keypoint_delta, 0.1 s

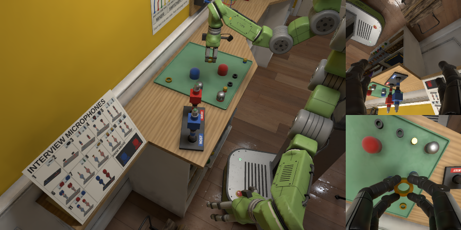R 193 761 1034, 0 100 1, -11 1 -99, 10, tips 19 -11 145, 18 15 146, -18 14 145, -18 -15 145. L 193 765 295, -18 87 47, -94 0 -35, 126, tips 18 74 147, 18 -74 147, -18 -74 147, -18 74 147. Base. Camera 946, 0 76 65, 100 0 0

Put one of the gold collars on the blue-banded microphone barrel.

R486478456500501487503500507t499510496i500482493m500484493r500518493 B500500500
